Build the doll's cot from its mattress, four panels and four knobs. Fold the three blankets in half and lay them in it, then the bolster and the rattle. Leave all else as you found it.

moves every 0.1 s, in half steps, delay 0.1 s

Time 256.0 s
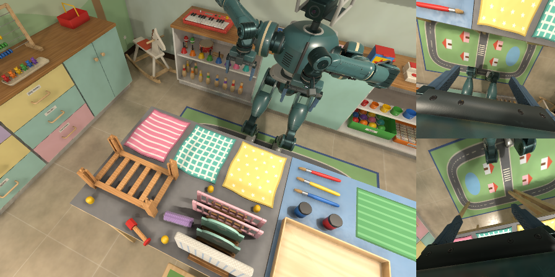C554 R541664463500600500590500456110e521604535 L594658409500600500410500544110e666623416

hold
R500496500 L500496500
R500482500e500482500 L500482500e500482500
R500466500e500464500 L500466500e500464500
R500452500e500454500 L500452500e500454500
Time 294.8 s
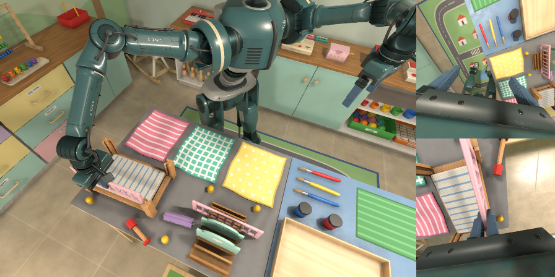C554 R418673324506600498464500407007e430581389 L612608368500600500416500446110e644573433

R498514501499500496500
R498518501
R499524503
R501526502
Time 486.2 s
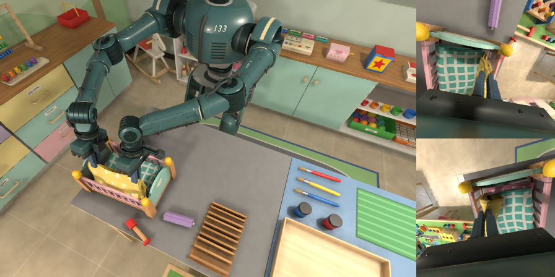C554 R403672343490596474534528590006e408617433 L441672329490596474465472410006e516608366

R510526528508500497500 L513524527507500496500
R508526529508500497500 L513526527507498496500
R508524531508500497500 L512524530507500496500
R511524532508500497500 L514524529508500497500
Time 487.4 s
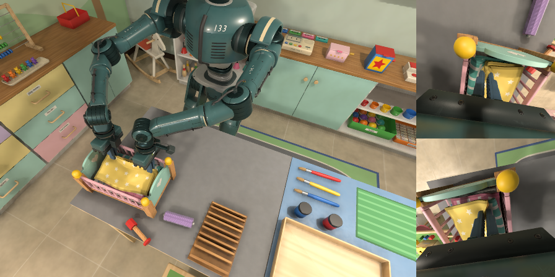C554 R410687361496599489535512593006e401624441 L448687347496599489464488407006e522613364

R499500503
L502500499
hold
hold
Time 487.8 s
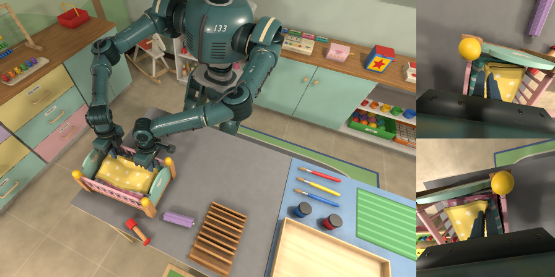C554 R410688362496599489535511593006e401624441 L448688347496599490464489407006e522614364

R499500503502502499505 L502500499502500499505
hold
R500498500 L499498498500500500497
hold
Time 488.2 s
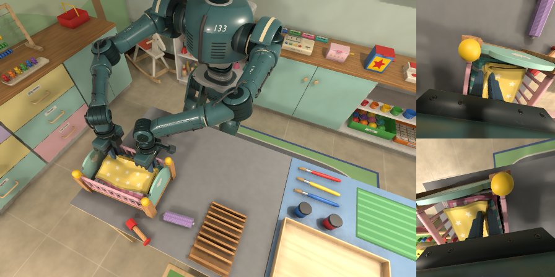C554 R410688362496599490536511593011e401624441 L448688347496599490464490407010e522614364

hold
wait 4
L500500500500500500506
hold
L500500500500500500497
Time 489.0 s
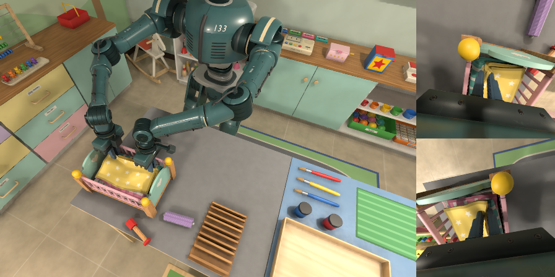C554 R410687362496599490536511593011e401624441 L448688347496599490464489407015e522614364

hold
hold
hold
L500500500500500500506
hold
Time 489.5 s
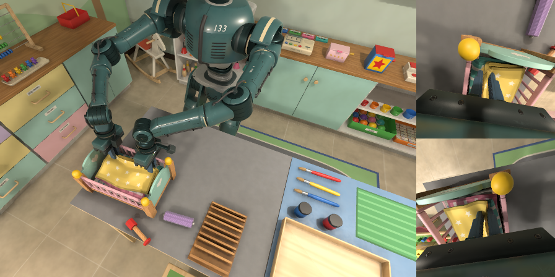C554 R410687362496599490536511593011e401624441 L448688347496599490464489407010e522614364

hold
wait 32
R500500500500500500511 L500500500500500500511
hold
hold
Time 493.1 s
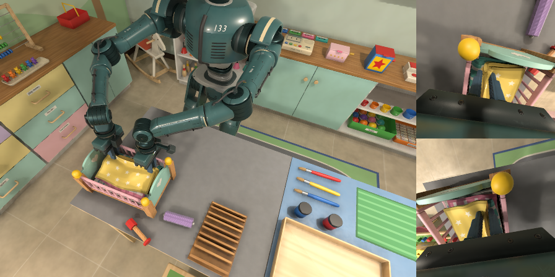C554 R410687362496599490536511593019e401624441 L448688347496599490464489407020e522614364

hold
hold
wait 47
R501478502500500500505 L501478502500500500506
R502458506 L502458506
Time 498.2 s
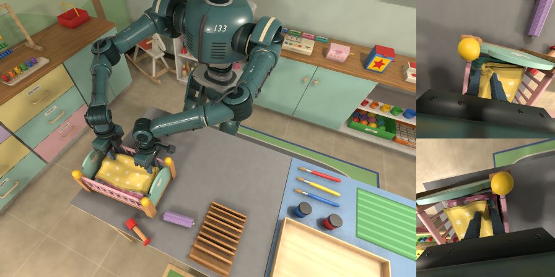C554 R410687362496599490536511593022e401624441 L448688347496599490464489407022e522614364

R502448506 L504448507
R504450505500500500503 L504448505500500500503
R501448504e491468503 L501450504
R501454504 L501454504
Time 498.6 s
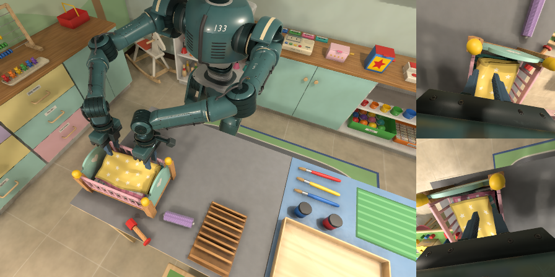C554 R411678363496599490536511593030e399620442 L449678348496599490464489407031e524608363

R501470504 L501470504
hold
L500500500
hold
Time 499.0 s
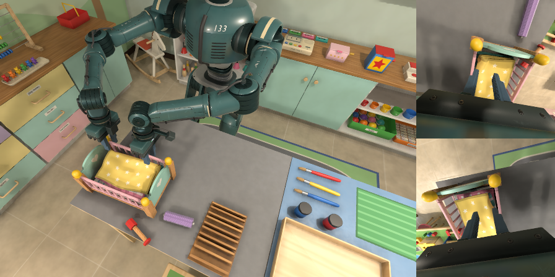C554 R411671364496599490536511593030e398616443 L449671349496599490464489407031e525605362

hold
hold
R506472519498500501508 L509472490500498500509
R512442540496500501514 L520444483500498500518
R512430555494500502500 L528432476500498500500
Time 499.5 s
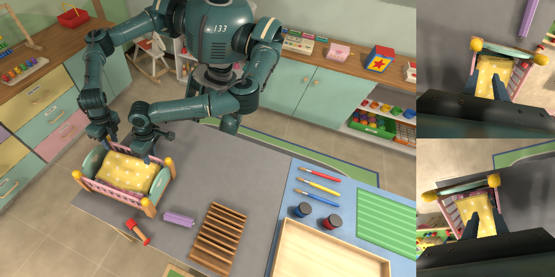C554 R411669365496599490536511593035e396616444 L450670348496599490464489407034e525604362

R512438561496500501504 L534442469500498500511
R510448568498500501500 L541462459500498500500
R510452573498502501504 L548478450501498502504
R509458577498504501500 L551488445501498504500
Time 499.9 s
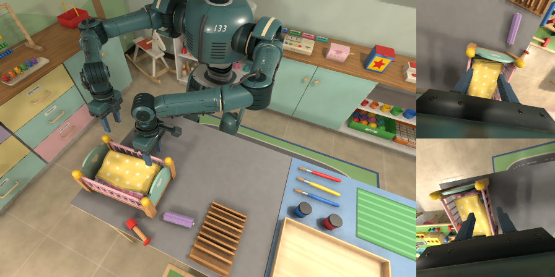C554 R414656378494599486536515592048e389611455 L457658342496599490466489407054e533598360

R505462578498506501500 L549492445500498506503
R504468581498506501500e475484563 L547494444499498509500
R503474583500506500503e479484568 L548496443499498509500
R502480586500508500500e481488574 L548498443501498508500
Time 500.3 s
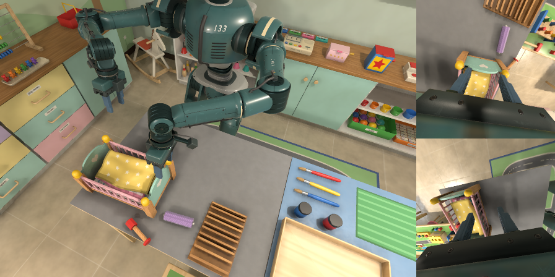C554 R415648395493598484539518590052e383608468 L467655330491599490468488406061e544598357

R500486580500508500500 L545500447501500508500
R498492551 L529500467
R498498520502502499500 L511500488499500503500
hold
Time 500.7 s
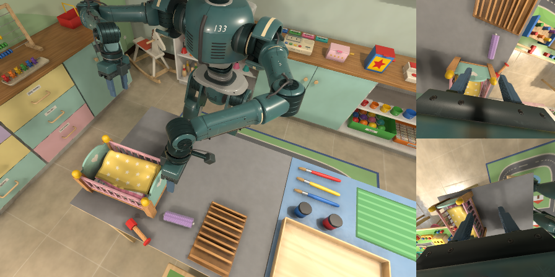C554 R415645410492598484543518588055e380606481 L476655320486599490469486406061e552600356

hold
hold
hold
L502500499500498500500 B500500499
L504500499 B500500498
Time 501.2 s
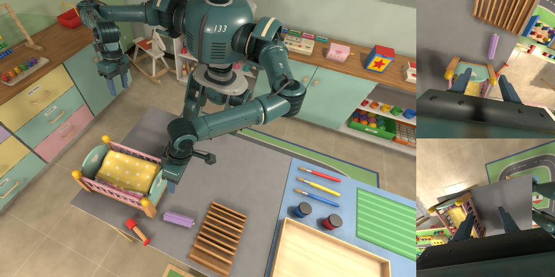C554 R415645411492598484543518588055e380606481 L476655320486598490469486406061e552600356

L508500497 B500501497
L508500497500498500500 B499501496
L509500497 B499501494
L512500498500498500500 B499500493
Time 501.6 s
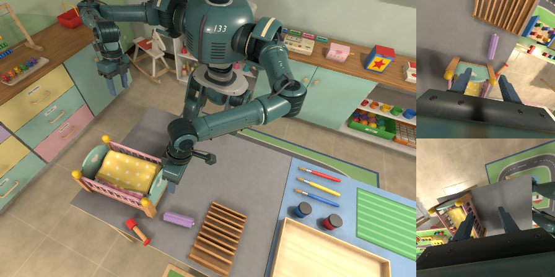C554 R415645411492598485544517588055e381606482 L476655320486598490469486406061e553600356

L514498497500498500500 B500501493
L515500495500496500500 B500501492
L517500494500496500500 B500501491
L517500494500496500500 B499501490
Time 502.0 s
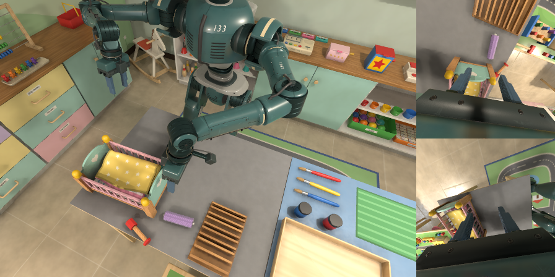C554 R414645414491598485546518587055e381606485 L476655320485598490469486406061e553600355

L518500496500496500500 B499501489
L521500495500496500500 B499502488
L523500494500494500500 B499502488
L525500492502494499500 B499502487
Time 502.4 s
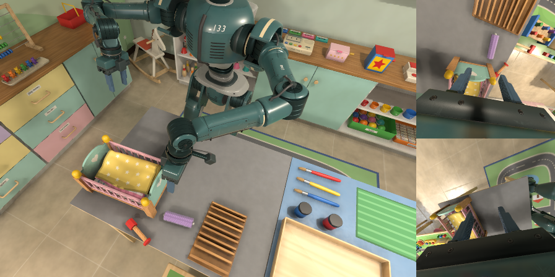C554 R413645417491598485549518586055e383606490 L476655320485598490469486406061e553600353

L527500493502494499500 B499501486
L527500493500494500500 B499502485
L529500492499494498500e522490501 B498502484
L531500492500494500500 B498502484
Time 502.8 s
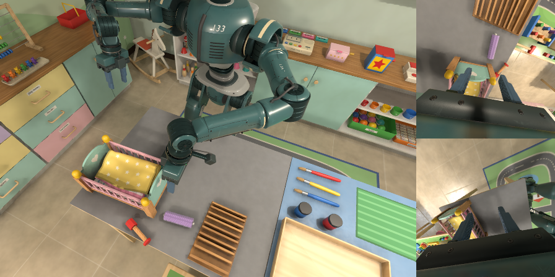C554 R411645422490598485553518583055e385606497 L476655320486598490469486406061e554599351

L531498492500494500500 B499502483
R500500500 L533500491500492500500 B499502482
L534502488500492500500 B498502481
L535500490500492500500 B498502481
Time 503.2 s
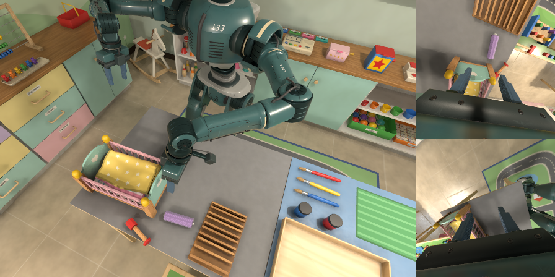C554 R410645426490598486556518581055e387606502 L476655320486598490469486406061e555599350

L537498492500492500500 B498503480
R500500500 L539500489500492500500 B499503479
L539502489500492500500 B499503479
L539500489499492498500 B498503478
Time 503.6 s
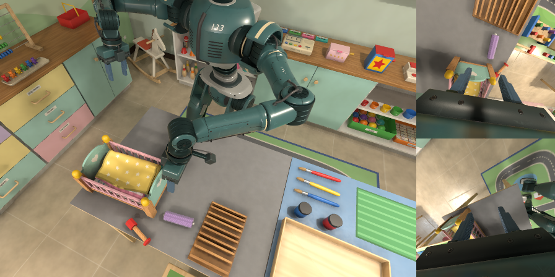C554 R409645433489598486561518577055e390606509 L476655320485598490469486406061e555599348

L540500488499492498500 B498503478
L543498490500492500500 B498503477
L542500488500490500500 B498502477
L542500488500490500500 B498503476
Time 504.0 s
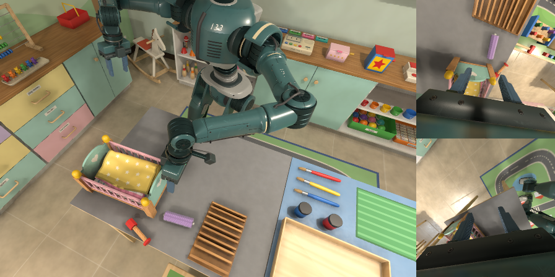C554 R408645440488598487566518573055e394606517 L476655320486598490469486406061e556599345

L543500490500490500500 B498503476
L545500489500490500500 B498503476
L546500486500490500500 B498503476
L544500487500490500500 B498503475
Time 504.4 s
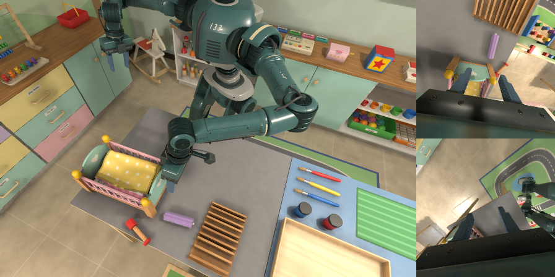C554 R407645447487598488571518568055e399606526 L476655320486598490469486406061e556600343

L544500487500490500500 B498503474
L547500488502490499500 B498503475
L547500488502490499500 B498503475
L546500486500490500500 B498503474
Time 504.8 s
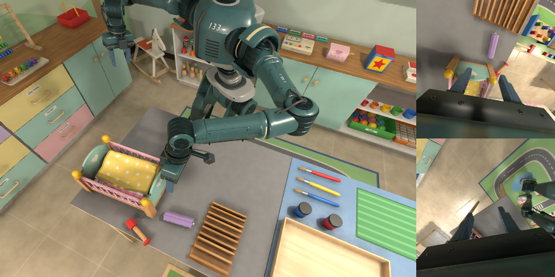C554 R407645455486598489576518563055e405606534 L475655320486598490469486406061e557601341

L546500486499490498500 B498504474
L547500488499490498500 B498504474
L548500486500490500500 B498503474
L546498486500490500500 B498503475
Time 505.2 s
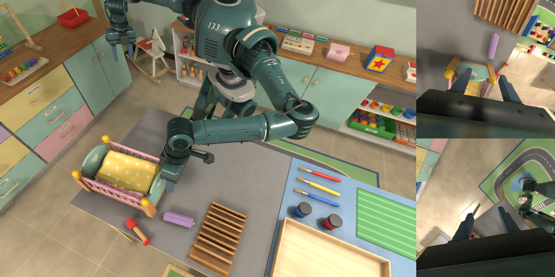C554 R408645463485598490581518557055e411606542 L475655320486599490469486406061e557603339

L547498488500490500500 B498503475
L547500488500490500500 B498503474
L546500486500490500500 B498503474
L544500487500490500500 B498503475
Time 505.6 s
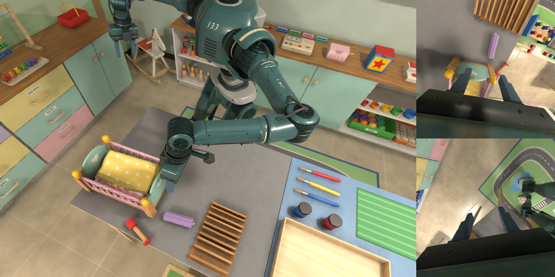C554 R409645472485598491585518550055e419606550 L475655320486598490469486406061e557605338

L546500486500490500500 B498503475
L546500486500490500500 B498503475
L544500487500490500500 B498503475
L544500487499490498500 B498503476
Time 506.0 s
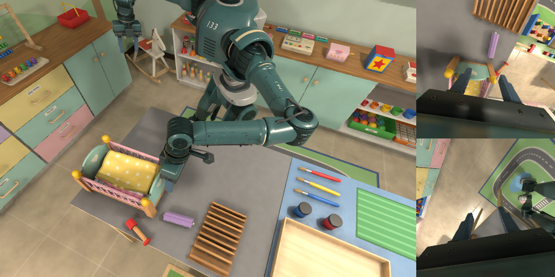C554 R411645480484598493588518544055e426606557 L475655320485598490469486406061e557606337

L545500489499490498500 B498503476
L542500488500492500500 B498503476
L542500488500492500500 B498503477
L542500488500492500500 B498503478
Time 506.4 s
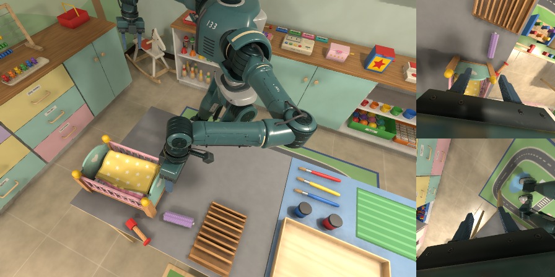C554 R413645487484598494591518537055e434606563 L474655320486598490468486406061e556608336

L540500488500490500500e532516514 B498503478
L539500489500490500500e532516512 B499503478
L537500490500492500500e532514512 B499503478
L537502490502492499500e527514512 B498503479
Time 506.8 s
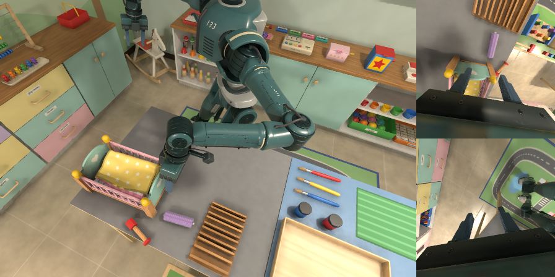C554 R416645494483598495593518531055e442606568 L474655320485598490469486406061e556611336

L537500490500492500500e527512512 B498502480
L537500490499492498500 B498502481
L535500490499492498500 B499502482
L531500492500494500500 B499503482
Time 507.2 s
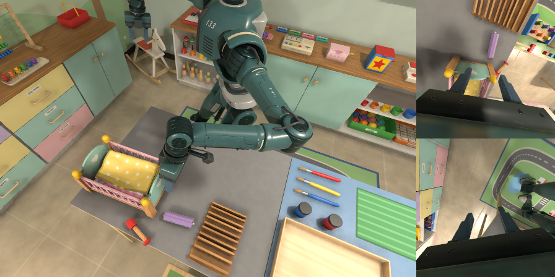C554 R418645500483598496595518525055e449606572 L474655321486598490468486406061e555613336

L533500491500494500500 B499502482
L531500492500494500500 B498502483
L529500492500494500500 B498502484
L527500491500494500500 B499502485
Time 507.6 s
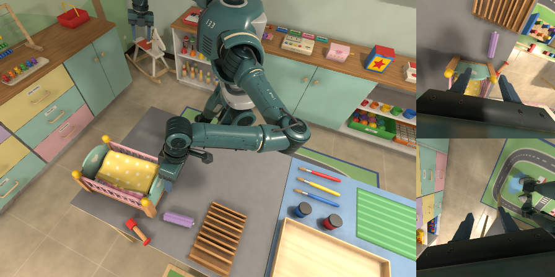C554 R421645505483598497596518520055e457606576 L474655321485598490468486406061e555615336

L525500492500494500500 B499502486
L523500494500494500500 B499502487
L523500494500494500500 B499501488
L521500493e513512508 B499501488
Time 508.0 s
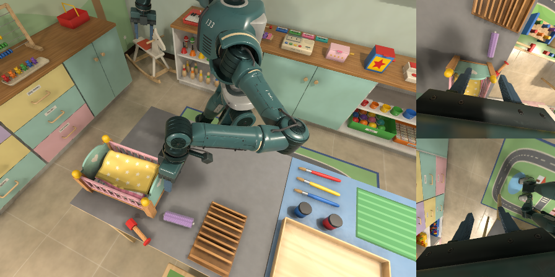C554 R423645508483598498597517516055e460606578 L474655321485598490468486406061e555616337

L519500494500496500500 B499501489
L517500494500496500500 B499502490
L517500494500496500500 B499501491
L515500495500496500500 B500501492
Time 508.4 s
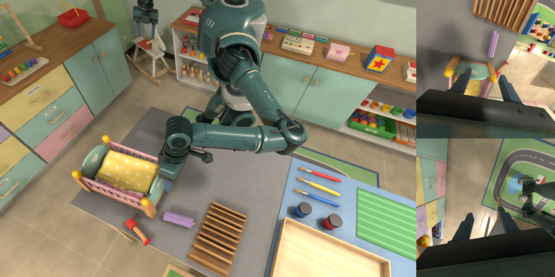C554 R425645511483598498598518513055e465606580 L474655321485598490468486406061e554618337

L512500498 B500501493
L510500499 B500501494
L509500497500498500500 B499501495
L509500497 B499500495
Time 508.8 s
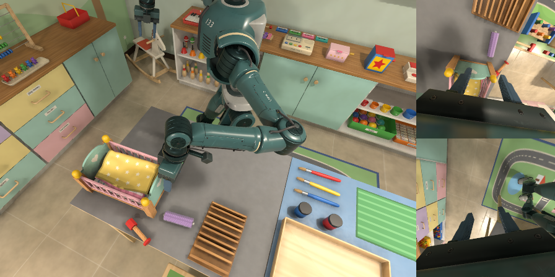C554 R426645513483598499598517511055e467606581 L474655321485598490468486406061e554618337

L506500498
B500500498
L502500499
hold
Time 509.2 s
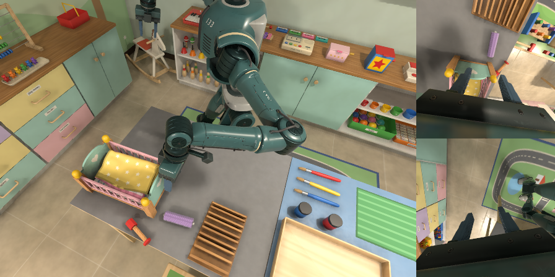C554 R427645514483598499598518510055e469606581 L474655321485598490468486407061e554619338

L502500499500498500500
hold
hold
R500502500 L500502500
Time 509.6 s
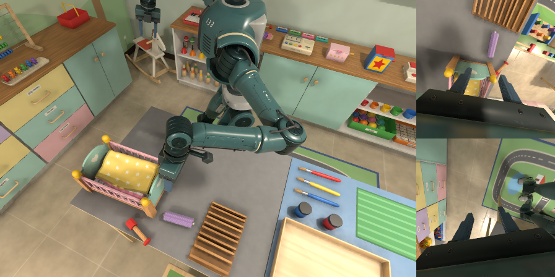C554 R427645514483598499598518510055e469606581 L474655321485598490468486406061e554619338

R500512500e500512500 L500512500e500512500
R500528500e500528500 L500528500e500528500
R500544500e500542500 L500542500e500540500
R500552500e500548500 L500552500e503544501
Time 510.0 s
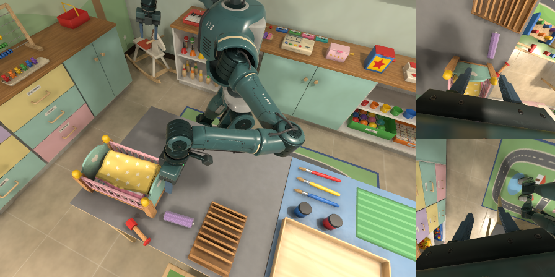C554 R427651514483598499598517510055e469611581 L474661321485598490468486406061e554623338

R500550500e500546500 L500550500e503542501
R500542500e500540500 L500544500e500540500
R500542500e500542500 L500542500e500542500
R500540500e500542500 L500540500e500542500
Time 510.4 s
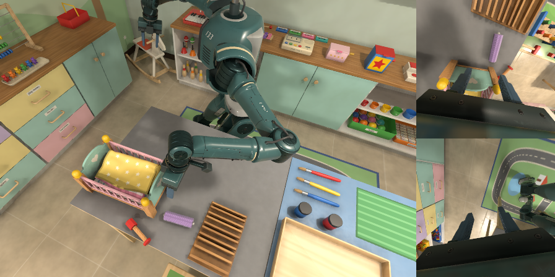C554 R427660514483598499598518510055e469618581 L474670321485598490468486406061e554630338

R500534500e500538500 L500532500e497540499
R500518500e499526498 L500520500e497534499
hold
hold
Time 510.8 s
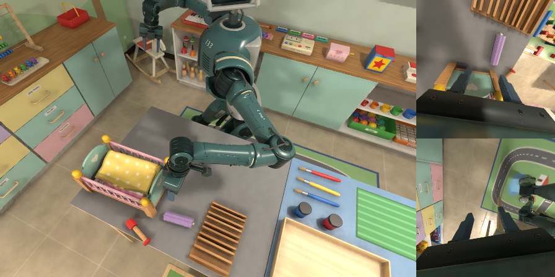C554 R427665514482598499598518510055e469626581 L474676321485598490468486406061e554639338

L500500500
hold
R500502500
L506518485504500501500
L511544465510498503500
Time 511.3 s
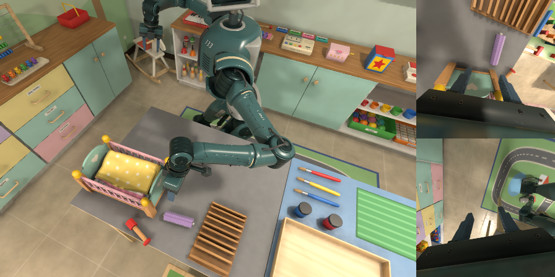C554 R427665514483598499598518510055e469626581 L474675321485598490468486406061e554639338

L517562450514496504500
L517564446515496506500e506514506
L516564446515496506500e501516504
L516564448515496506500e493510498
